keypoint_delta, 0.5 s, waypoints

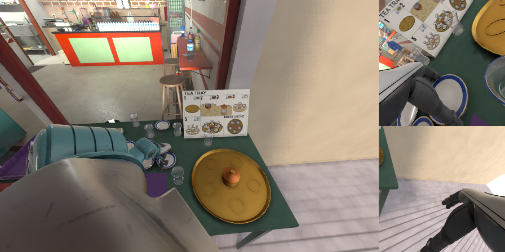R 446 462 -86, 0 100 0, 79 0 62, 96, tips 15 -12 123, 21 106 124, 4 106 125. L -123 630 432, -1 100 -3, -35 -3 -94, 95, tips 16 9 124, 21 -104 125, 4 -99 125. Base. Head 52 42. Camera 673, 0 67 74, 100 0 0

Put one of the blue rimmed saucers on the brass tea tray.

R500500500 L640499523493500517520499472t500494502i500503501m500503500 B500500500
